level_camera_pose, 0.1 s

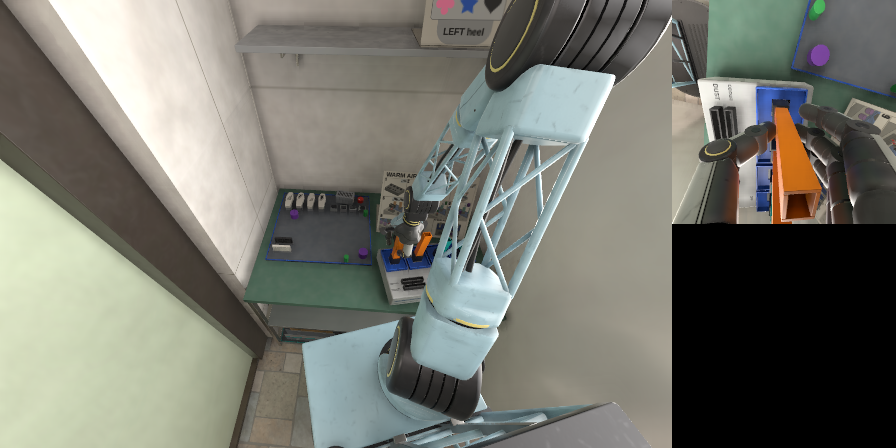R 244 776 528, -2 100 8, -14 -8 99, 18, tips 0 -22 176, 30 28 178, 0 20 179, -30 28 178. Base. Camera 952, 0 77 64, 100 0 0
R561694382498600508486492599018t500500500i500500500m500500500r500500500 B500500500

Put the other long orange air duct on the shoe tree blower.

R561695382498600508486492599003t500501500i500501500m500491496r500501500
